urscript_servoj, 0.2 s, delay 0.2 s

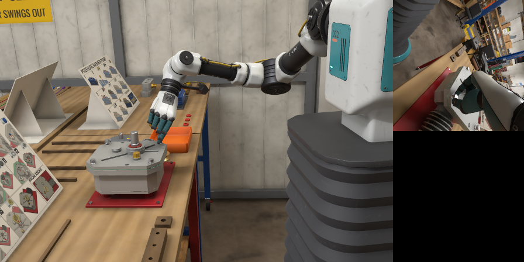R joints 9 54 103 88 -78 -83, 450 -373 1019, 39 -2 -92, 5 100 0, 0, tips 16 37 124, 16 59 125, 7 45 63, -10 43 56, -22 41 51. Torso joints 462. Base. Camera 445 815 1442, -9 -94 -32, -99 11 -4
servoj([0.1588, 0.9495, 1.7939, 1.5393, -1.3539, -1.4483])
rq_move(254)
set_thumb([0.016, 0.037, 0.124])
set_index([0.016, 0.059, 0.125])
set_middle([0.007, 0.045, 0.063])
set_ring([-0.010, 0.043, 0.056])
set_little([-0.022, 0.041, 0.051])
set_torso([0.462])
set_base([0.000, 0.000, 0.0000])

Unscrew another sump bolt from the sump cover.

servoj([0.1805, 0.9354, 1.7739, 1.5483, -1.3895, -1.4701])
rq_move(255)
set_thumb([0.016, 0.038, 0.124])
set_index([0.016, 0.059, 0.126])
set_ring([-0.010, 0.044, 0.056])
set_little([-0.021, 0.041, 0.052])
set_base([0.000, 0.000, 0.0005])
